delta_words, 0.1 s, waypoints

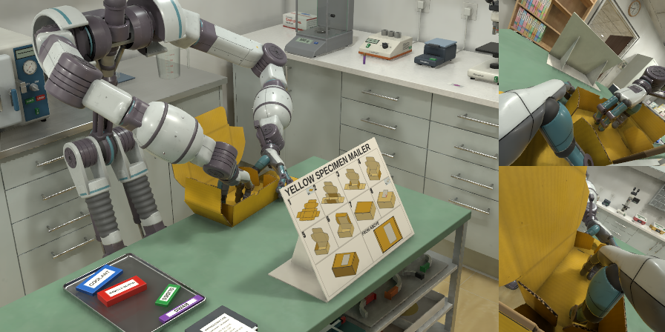R -79 1001 1861, -12 99 11, 56 -2 83, 73, tips 22 11 153, 30 105 155, 7 104 153. L -3 994 1979, -61 37 -70, -75 1 66, 119, tips 19 34 139, 29 -149 140, 6 -152 139. Base. Camera 1905, -1 42 91, 100 2 0

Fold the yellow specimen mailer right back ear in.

R left 2 down 7 near 1 tipleft 1 close 1t500500500i500499500m499500501 L left 3 down 1 near 2 tipaway 1 ccw 1t502498500i500501500m500500500 B500500500
